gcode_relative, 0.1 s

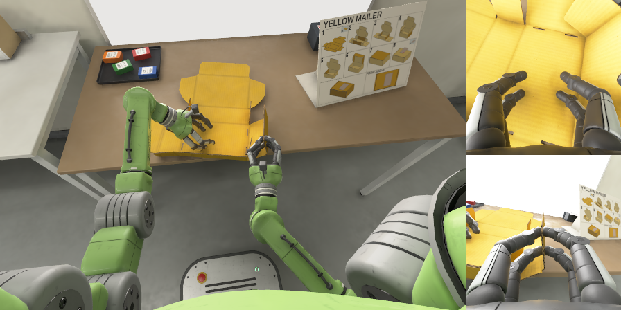R 463 -159 839, 98 -19 0, -19 -96 23, 0, tips 18 -7 144, 18 5 143, -18 6 144, -18 -6 144. L 560 22 770, 1 -64 -76, -100 -1 0, 52, tips 19 34 146, 18 -34 147, -18 -40 147, -18 31 147. Base. Camera 97 -9 1428, 49 -7 -87, -13 -99 0

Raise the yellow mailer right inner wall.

T1 G91 G1 X4.9 Y-3.1 Z0.4 A0.0 B0.0 C1.8 S0.0
T2 G91 G1 X-1.1 Y0.3 Z0.1 A0.0 B0.1 C1.9 S52.5
T2 M100 (middle) 0.0 2.0 -0.6
